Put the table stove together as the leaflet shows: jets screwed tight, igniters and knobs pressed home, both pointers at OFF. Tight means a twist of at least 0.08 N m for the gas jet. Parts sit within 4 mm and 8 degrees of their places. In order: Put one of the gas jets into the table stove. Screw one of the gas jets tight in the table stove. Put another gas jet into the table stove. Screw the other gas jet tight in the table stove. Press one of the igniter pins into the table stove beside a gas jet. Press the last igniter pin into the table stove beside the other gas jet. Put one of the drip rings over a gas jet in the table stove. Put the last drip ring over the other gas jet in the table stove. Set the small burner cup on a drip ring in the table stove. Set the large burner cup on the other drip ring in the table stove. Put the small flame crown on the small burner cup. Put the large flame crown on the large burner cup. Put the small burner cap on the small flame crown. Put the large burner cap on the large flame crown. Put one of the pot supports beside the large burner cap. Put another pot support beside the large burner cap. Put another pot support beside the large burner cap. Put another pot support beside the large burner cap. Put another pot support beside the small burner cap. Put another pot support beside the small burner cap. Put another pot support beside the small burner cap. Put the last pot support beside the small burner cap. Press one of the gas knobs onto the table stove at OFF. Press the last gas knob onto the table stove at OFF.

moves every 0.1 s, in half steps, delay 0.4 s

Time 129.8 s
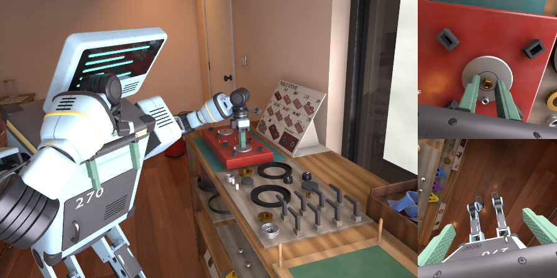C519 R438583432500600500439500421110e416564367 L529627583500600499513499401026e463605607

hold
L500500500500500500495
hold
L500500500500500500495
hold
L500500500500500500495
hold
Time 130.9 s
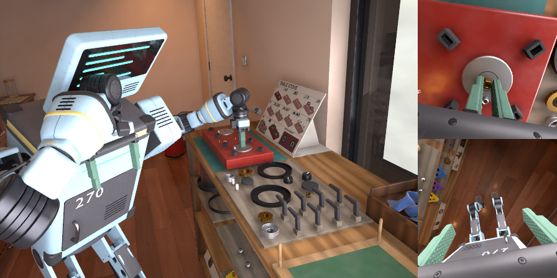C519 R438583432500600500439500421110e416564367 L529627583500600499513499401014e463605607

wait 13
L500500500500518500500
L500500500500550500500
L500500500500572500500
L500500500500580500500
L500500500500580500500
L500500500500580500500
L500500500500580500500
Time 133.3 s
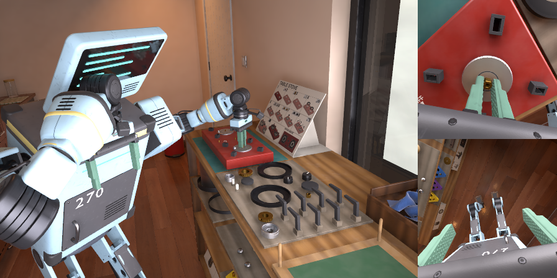C519 R438583431500600500439500421110e416564367 L529627583500600499429499429014e463604607

L500500500500580500500
L500500500500580500500
L500500500500580500500
L500500500500580500500
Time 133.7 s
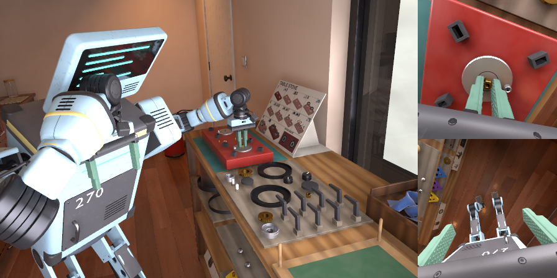C519 R438583431500600500439500421110e416564367 L529627583499600499402499482014e463603607

L500500500500580500500
L500500500500580500500
L500500500500582500500
L500500500500582500500
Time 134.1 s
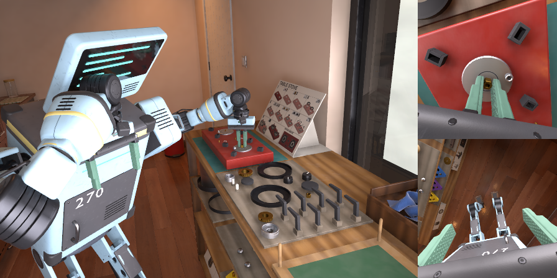C519 R438583432500600500439500421110e416564367 L529627583499600500408499540014e462602608

L500500500500580500500
L500500500500580500500
L502500499500562500500
L502500499500530500500
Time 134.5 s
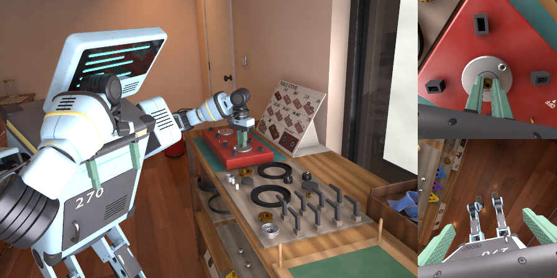C519 R438583432500600500439500421110e416564367 L529627583499600501447499585014e462602608

hold
hold
L500500500500500500514
L500500500500500500512
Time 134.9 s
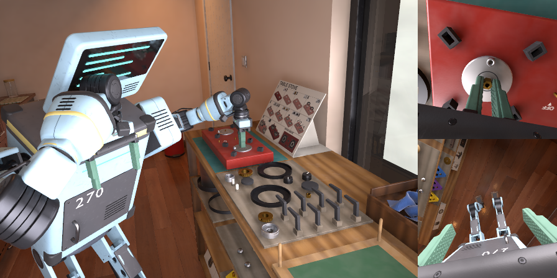C519 R438583432500600500439500421110e416564367 L529627583499600501487499599014e462601608

hold
hold
hold
hold
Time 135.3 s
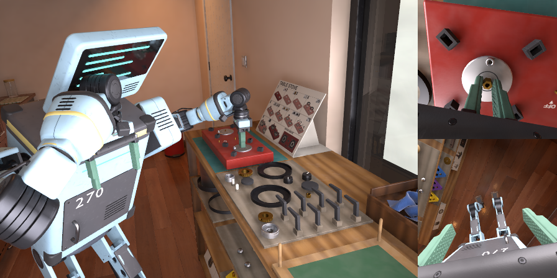C519 R438583432500600500439500421110e416564367 L529627583499600501488499599026e462601608

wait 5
L500500500500486500500
L500500500500462500500
L500500500500444500500
L500500500500438500500
L500500500500438500500
L500500500500438500500
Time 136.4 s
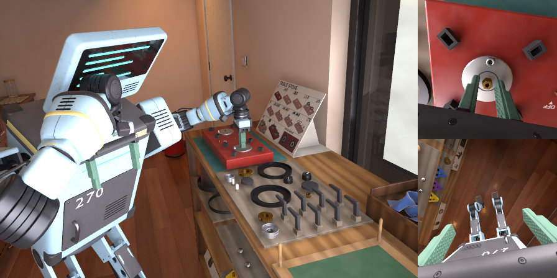C519 R438583432500600500439500421110e416564367 L529627583499600501480499598026e462602608

L498500501500438500500
L500500500500438500500
L500500500500438500500
L500500500501438502500
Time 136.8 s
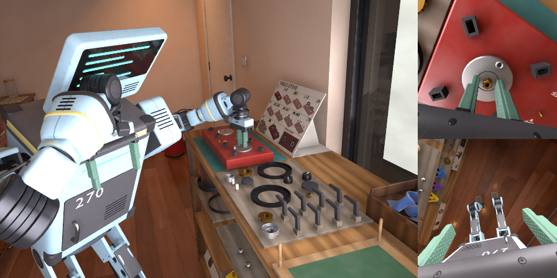C519 R438583432500600500439500421110e416564367 L529627583499600501439499579026e463603607

L500500500501438502500
L499500498500438500500
L499500498500436500500
L500500500500436500500
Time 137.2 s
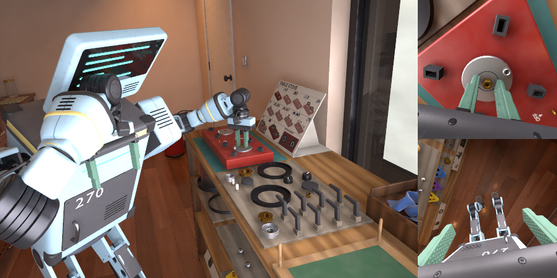C519 R438583432500600500439500421110e416564367 L529627583499600500410499543026e463604607

L501500502500438500500
L500500500500438500500
L500500500500438500500
L500500500500438500500
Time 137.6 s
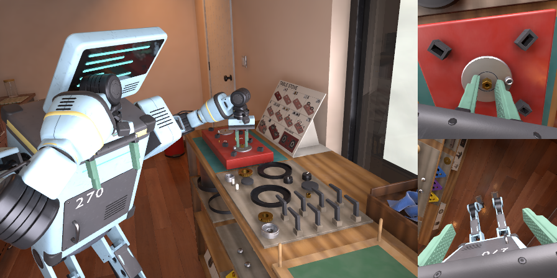C519 R438583432500600500439500421110e416564367 L529627583498600500400498497026e463604607

L500500500500438500500
L500500500500438500500
L500500500500438500500
L499500498500438500500
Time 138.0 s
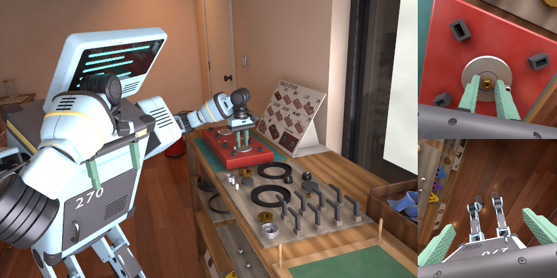C519 R438583432500600500439500421110e416564367 L529627583499600499412498453026e463605607

L499500498500438500500
L500500500500438500500
L501500502500438500500
L500500500500438500500
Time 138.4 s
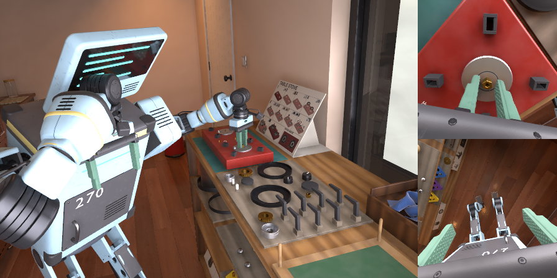C519 R438583432500600500439500421110e416564367 L529627583500600498442499418026e463605607

L500500500500438500500
L500500500500452500500
L501500502500476500500
hold
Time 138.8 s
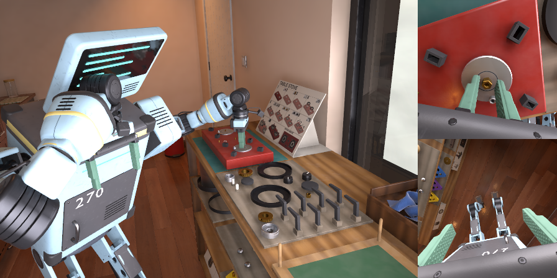C519 R438583432500600500439500421110e416564367 L529627583500600499485499401026e463605607

hold
hold
hold
hold
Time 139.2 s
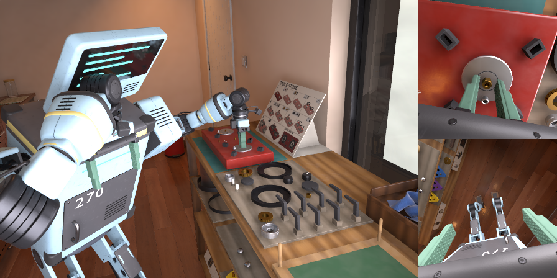C519 R438583431500600500439500421110e416564367 L529627583501600499512499401026e463606607

hold
L500500500500500500495
hold
L500500500500500500495
hold
L500500500500500500495
hold
